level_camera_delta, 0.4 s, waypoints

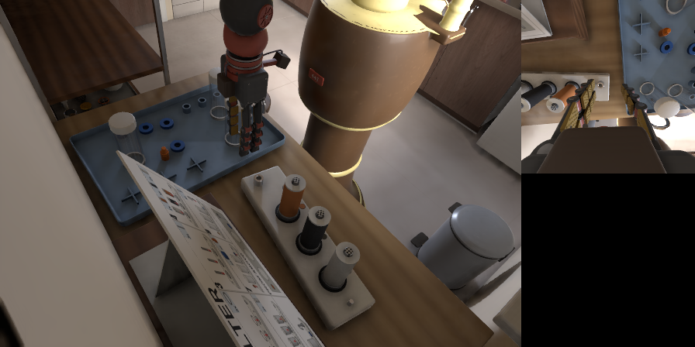R 2 527 538, 1 100 0, -53 1 85, 54. Base. Camera 720, 6 77 64, 100 -8 0

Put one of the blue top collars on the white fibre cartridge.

R397574578500491500500 B500500500
